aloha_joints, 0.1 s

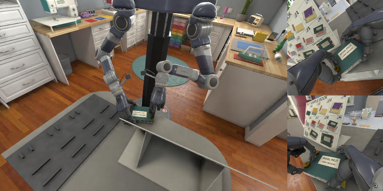R joints 92 33 -117 104 55 -34 23, 431 -70 25, 0 70 -72, 100 7 7, 96, tips 12 -14 121, 21 116 118, 2 93 125, -12 117 116, -28 114 95. L joints 34 36 -96 113 2 -91 65, 393 23 42, 0 0 -100, -100 7 0, 35, tips 15 -22 124, 24 -72 125, 6 -72 125, -10 -40 66, -21 -39 60. Torso joints 521. Base. Camera 883 -4 597, -73 -5 -69, -14 99 7
[0.591, 0.620, -1.670, 1.977, 0.041, -1.590, 1.138, 0.37, 0.015, -0.022, 0.124, 0.024, -0.072, 0.125, 0.006, -0.072, 0.125, -0.010, -0.040, 0.066, -0.021, -0.039, 0.060, 1.606, 0.577, -2.039, 1.812, 0.967, -0.591, 0.409, 1.00, 0.012, -0.014, 0.121, 0.021, 0.116, 0.118, 0.002, 0.093, 0.125, -0.012, 0.117, 0.116, -0.028, 0.114, 0.095, 0.521, 0.000, 0.000, 0.000]

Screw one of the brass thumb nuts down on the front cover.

[0.588, 0.620, -1.667, 1.973, 0.041, -1.589, 1.137, 0.24, 0.015, -0.032, 0.124, 0.024, -0.063, 0.125, 0.006, -0.063, 0.125, -0.010, -0.040, 0.065, -0.021, -0.039, 0.060, 1.607, 0.577, -2.040, 1.812, 0.968, -0.589, 0.408, 1.00, 0.012, -0.013, 0.121, 0.021, 0.116, 0.119, 0.002, 0.091, 0.125, -0.012, 0.117, 0.116, -0.028, 0.114, 0.096, 0.521, 0.000, 0.000, 0.000]
